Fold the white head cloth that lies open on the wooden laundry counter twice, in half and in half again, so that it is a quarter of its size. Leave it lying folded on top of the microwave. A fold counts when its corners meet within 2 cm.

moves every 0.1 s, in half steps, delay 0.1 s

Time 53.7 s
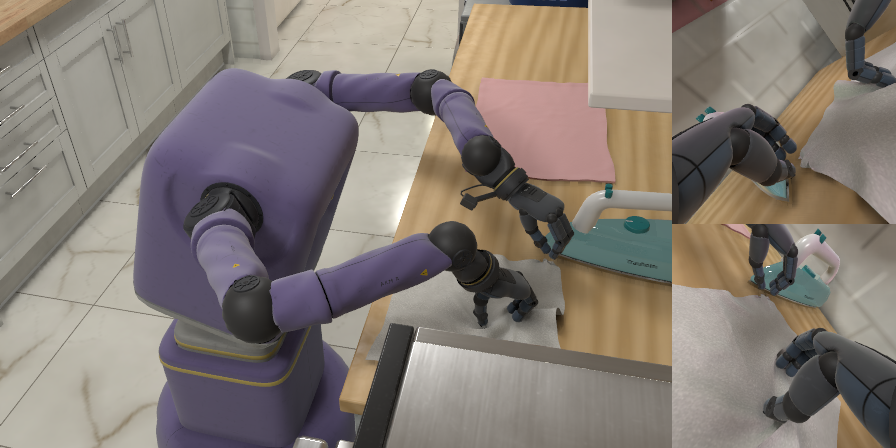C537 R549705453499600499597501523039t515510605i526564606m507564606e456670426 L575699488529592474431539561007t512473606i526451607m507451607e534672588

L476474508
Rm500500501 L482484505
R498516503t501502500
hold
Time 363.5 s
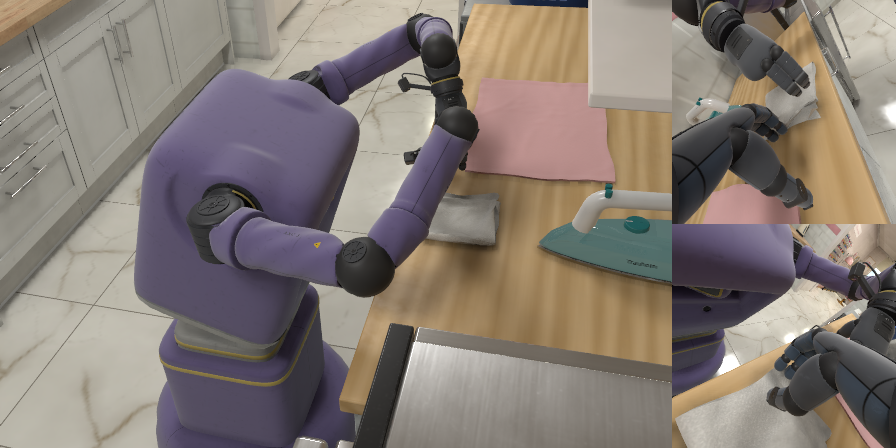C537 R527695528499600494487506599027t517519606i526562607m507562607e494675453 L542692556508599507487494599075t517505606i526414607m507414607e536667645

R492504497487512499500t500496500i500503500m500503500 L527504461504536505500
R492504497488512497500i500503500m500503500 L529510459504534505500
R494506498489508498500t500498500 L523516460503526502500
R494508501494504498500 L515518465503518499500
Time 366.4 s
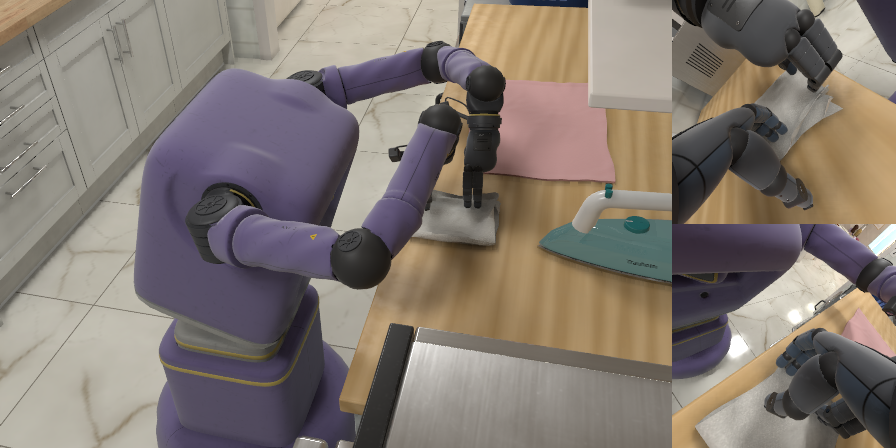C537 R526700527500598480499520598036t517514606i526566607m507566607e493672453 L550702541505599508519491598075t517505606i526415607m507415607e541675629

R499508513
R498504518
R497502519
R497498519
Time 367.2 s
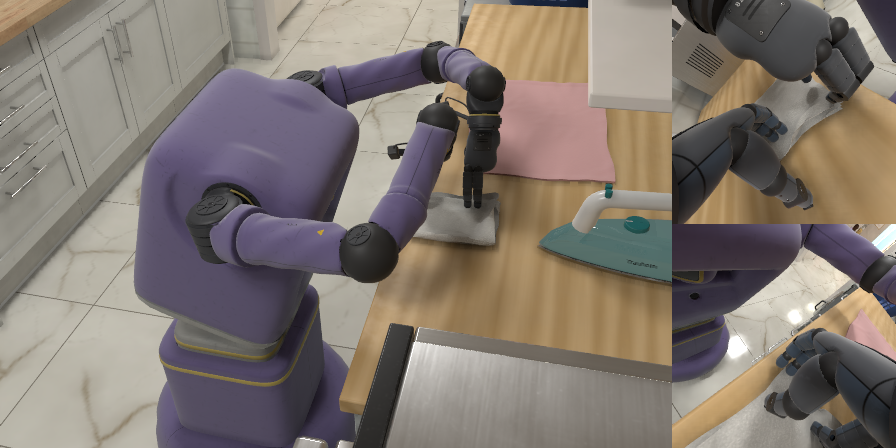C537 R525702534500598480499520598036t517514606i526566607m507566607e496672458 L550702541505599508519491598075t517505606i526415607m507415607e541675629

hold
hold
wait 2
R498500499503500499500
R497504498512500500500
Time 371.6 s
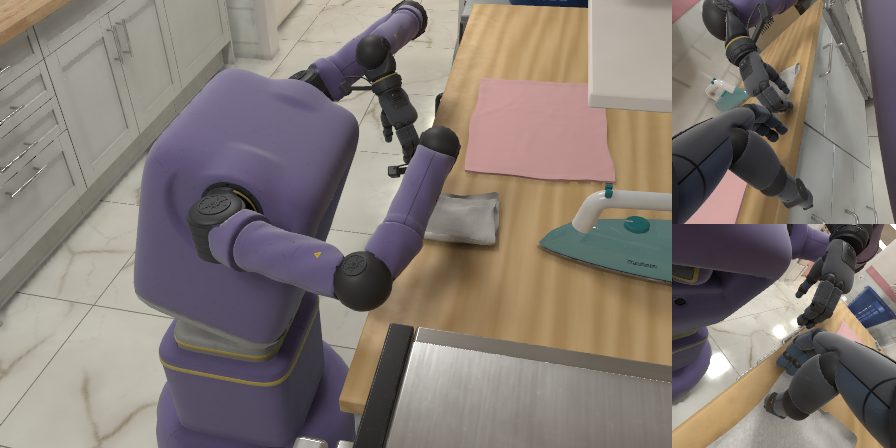C537 R525705535500600499500501600037t517514606i526566606m507566606e493681451 L516696572509599505453499588075t517505606i526414607m507414607e527661660

hold
R498504499
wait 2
Rt500503500i500498500m500499500
Rt501509499i500494499m500497500
Rt501515497i500491498m500495499
Rt501515497i500490498m500495499
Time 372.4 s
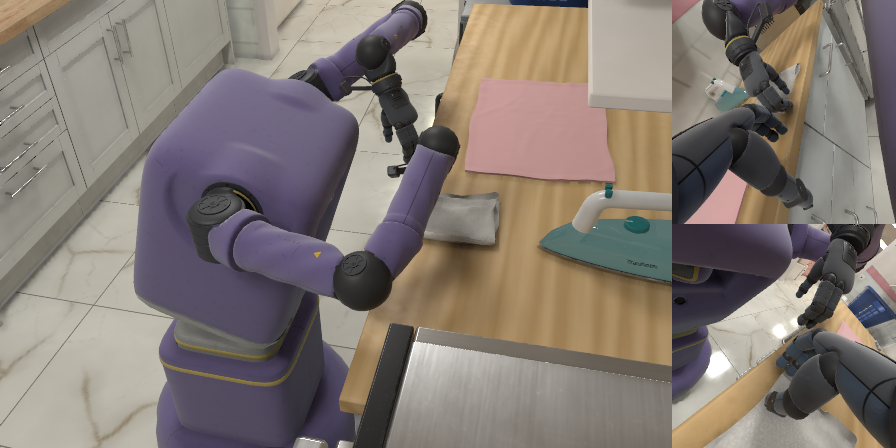C537 R525705535501600499500501600031t517518605i526564606m507564606e493681451 L516696572508599505453499588075t517505606i526414607m507414607e527662661

Rt501512498i500491498m500495500
Rt500508499i500492499m500497500
Rt500506499i500493499m500497500
Rt500505499i500493499m500498501
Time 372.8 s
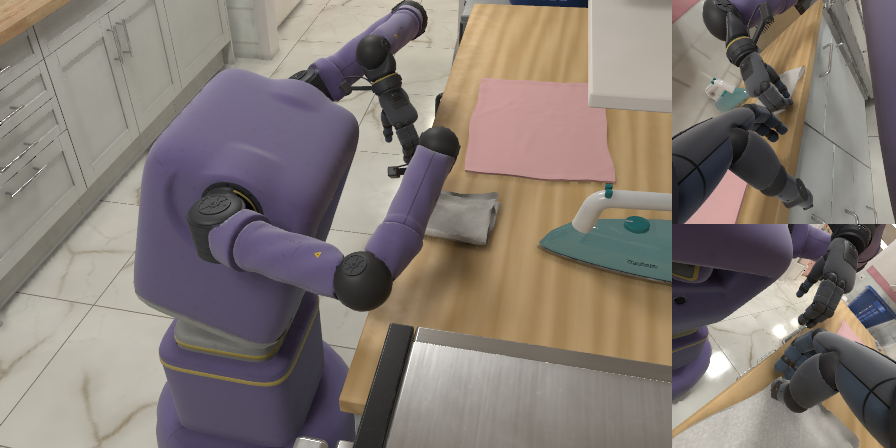C537 R525705535501600499500501600007t518532603i526555604m507555604e493681451 L516696572509599505453499588075t517505606i526414607m507414607e527661661

R498504499m500498501
Rt500500501i500496500
Rt499497502i500499501 L498498499
R497504498t499496502
Ri500501501
Rt500496501i500501501m500502501
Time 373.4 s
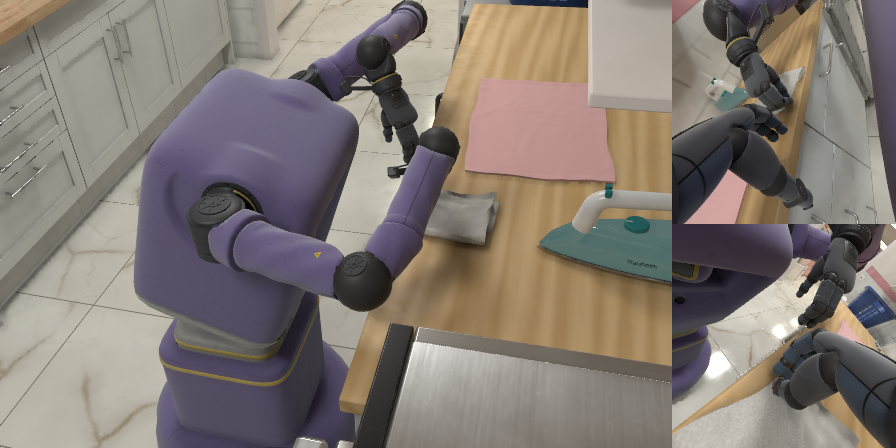C537 R525705535501600500500500600003t517533604i526552605m507552605e493681451 L516696572509599505453499588075t517505606i526414607m507414607e527661660

Rt500495501
hold
Ri500502501m500502501
Rt500496501
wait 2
Rt500500501i500500501m500501501
R498504499t500505499i500496499m500499500
Rt501510497i500493498m500497500
R497504501
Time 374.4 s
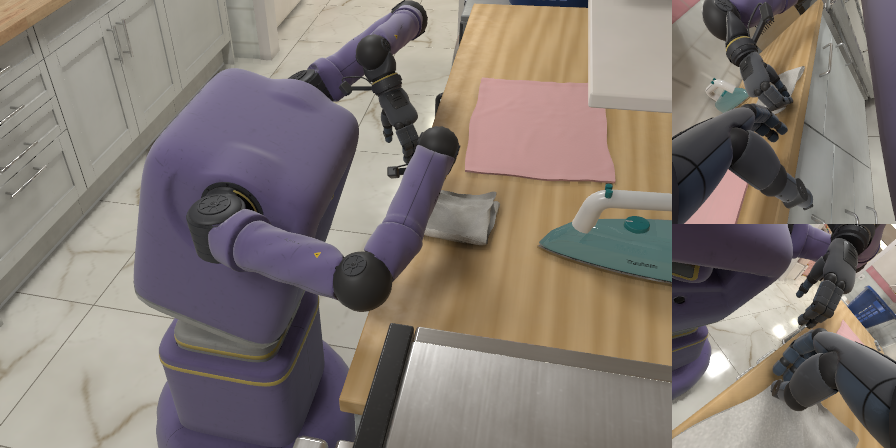C537 R525705535501600499500501600005t517531604i526552605m507552605e493681451 L516696572509599505453499588075t517505606i526414607m507414607e527662660

R497502501t501507498i500494498
Rt500505498m500499500
Ri500495498
R497502498t500506498
R497504498
Ri500495498
Rm500499500
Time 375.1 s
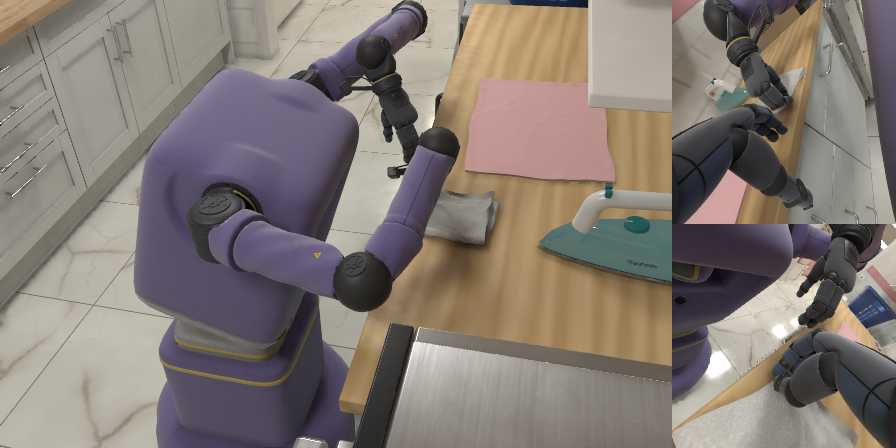C537 R525705535501600500500500600000t518538603i526548604m507548604e493681451 L516696572509599505453499588075t517505606i526414607m507414607e527661660

Ri500494498
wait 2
R498494499
R497488501
R497480501t500506498m500498500
R496472500
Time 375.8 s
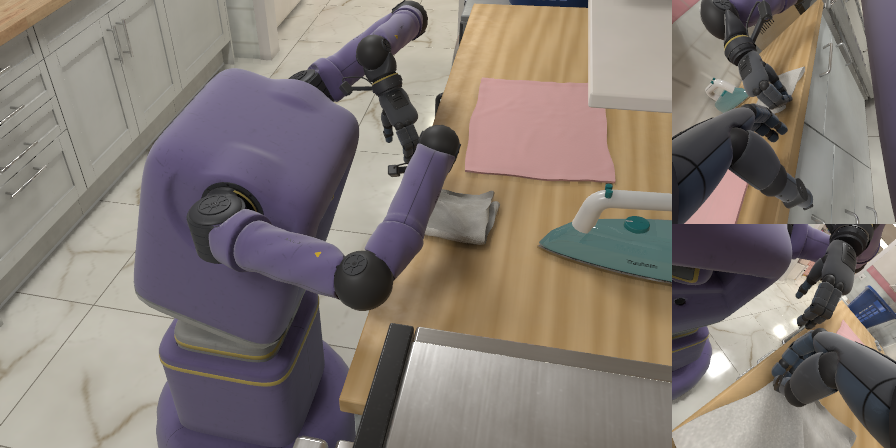C537 R525703535500600499500501600000t518537603i526548605m507548605e493680452 L516696572508599505453499588075t517505606i526414607m507414607e527661660

R497480501
Rt500507497i500494497
R498498499i500493497
hold
hold
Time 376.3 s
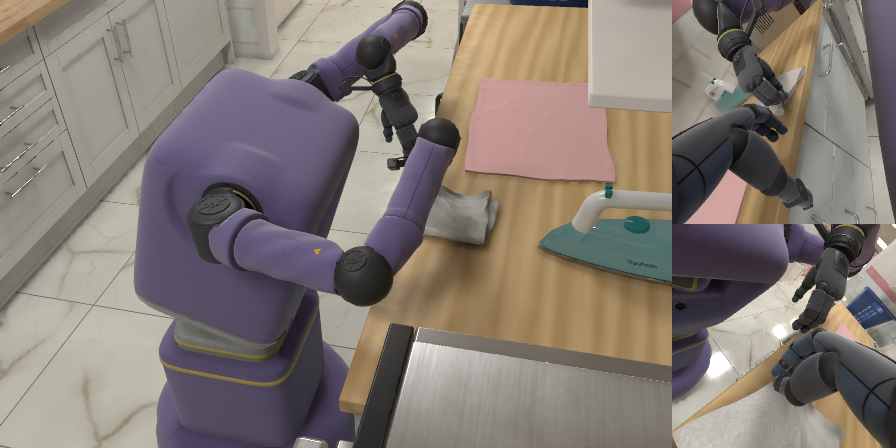C537 R525701535500600499500501600000t518538603i526547605m507547605e493679452 L516696572509599505453499588075t517505606i526414607m507414607e527661660

Rm500498499
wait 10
R502502501
R505504503
R503502502t500502499i500497498m500501500
Rt499493502i500504501m500506501
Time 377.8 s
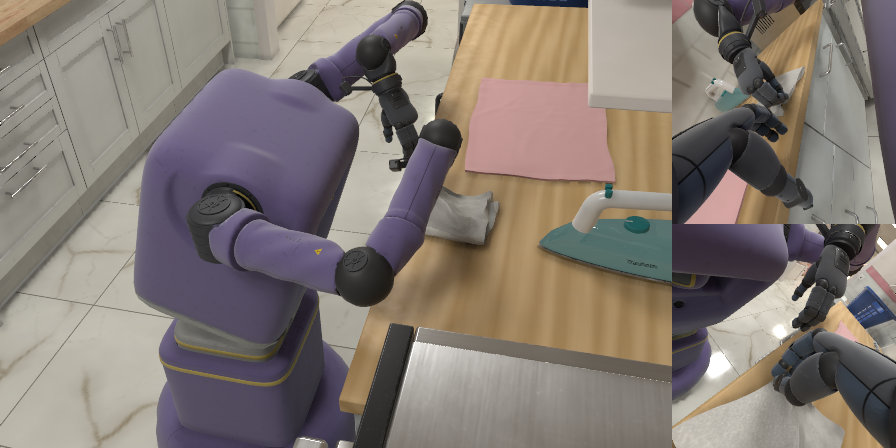C537 R526702535500600499500501600000t518537603i526547605m507547605e494680453 L516696572508599505453499588075t517505606i526414607m507414607e527661660

Rt499487502i500509501m500509501
Rt498485503i500509502m500510502
Rt499490502i500506501m500506501
hold
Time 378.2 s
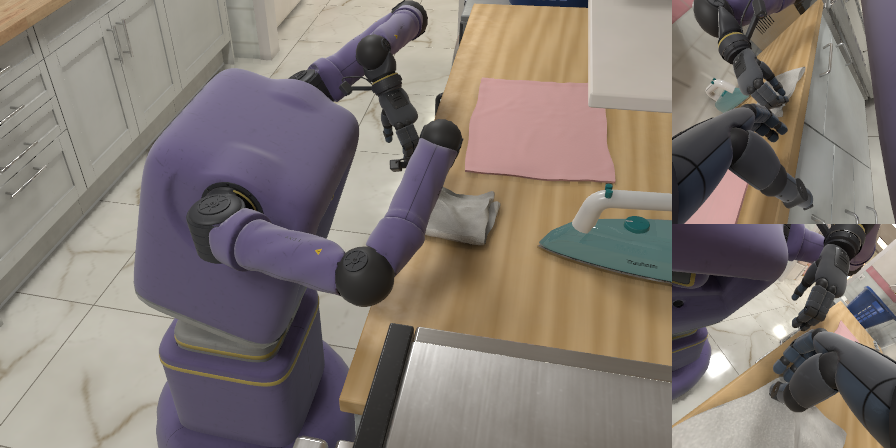C537 R526702535500600499500501600015t517526605i526556606m507556606e494680453 L516696572509599505453499588075t517505606i526414607m507414607e527661660

Rt500499500
Rt500496500i500504500m500504500
R497494501t500493500i500507500m500507500
R497486501
R497474501
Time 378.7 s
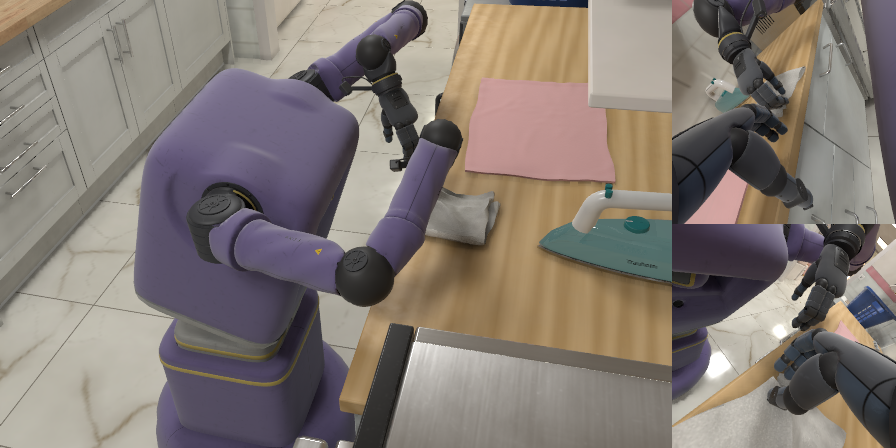C537 R526702535500600499500501600024t516520606i526560607m507560607e494680453 L516696572509599505453499588075t517505606i526414607m507414607e527661660

R498466499500498500500
R504462490506488502500
R509464482511478502500
R511470476513474501500
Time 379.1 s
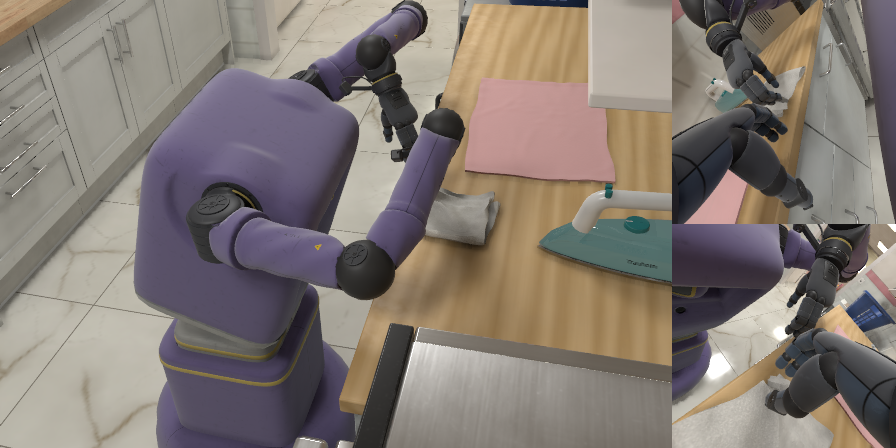C537 R527694534500600502494498600032t516516606i526564607m507564607e495678454 L516696572509599505453499588075t517505606i526414607m507414607e527661660

R511476476515472502500
R508484479514472504500e508512510
R507492485512476503500
R503496492507486500500
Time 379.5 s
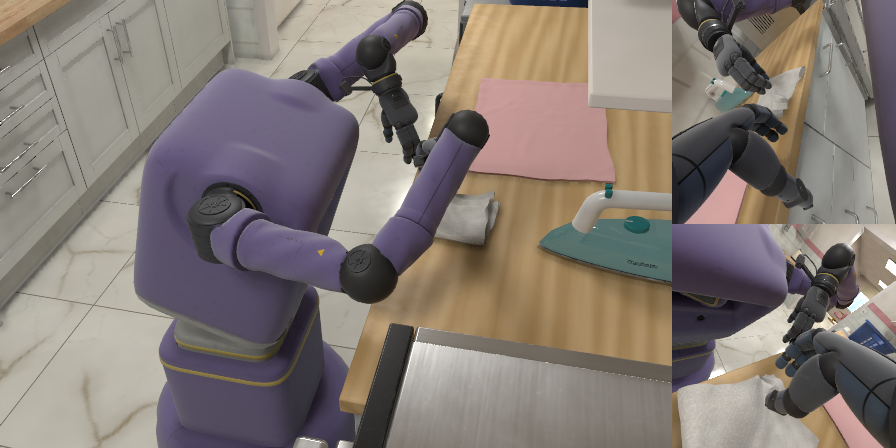C537 R530690529496599512474487596032t516516606i526564607m507564607e496681455 L516696572509599505453499588075t517505606i526414607m507414607e527661660

R499498497503494499500
R497496501
hold
hold
